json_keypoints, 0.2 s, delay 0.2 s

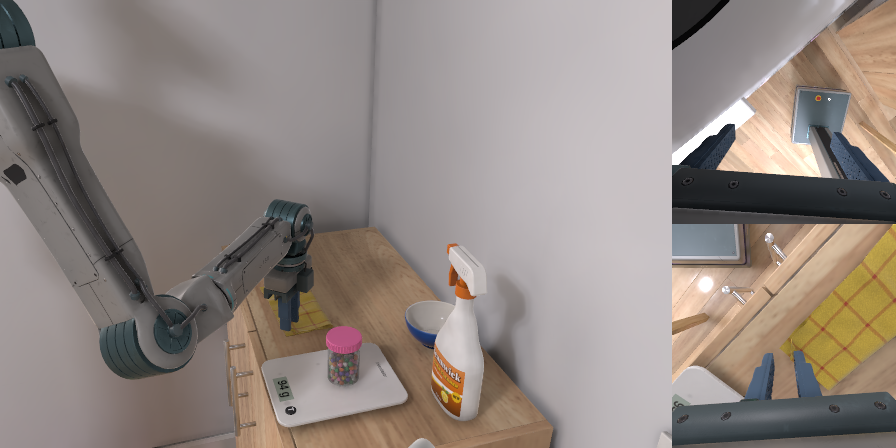R 453 -424 37, 0 0 -100, 100 9 0, 22. L 343 339 438, 0 0 -100, 0 -100 0, 110. Camera -370 -948 678, 81 42 -41, 46 -89 1
{"right": {"points": [453.2, -424.8, 157.4, 432.1, -426.1, 37.4, 474.1, -422.3, 37.4]}, "left": {"points": [343.0, 338.7, 558.2, 342.7, 273.8, 438.2, 342.6, 403.8, 438.3]}}

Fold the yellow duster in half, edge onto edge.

{"right": {"points": [459.2, -412.3, 193.6, 429.8, -399.9, 72.5, 497.7, -421.8, 74.8]}, "left": {"points": [342.2, 339.0, 558.3, 342.1, 274.0, 438.3, 342.0, 404.0, 438.3]}}
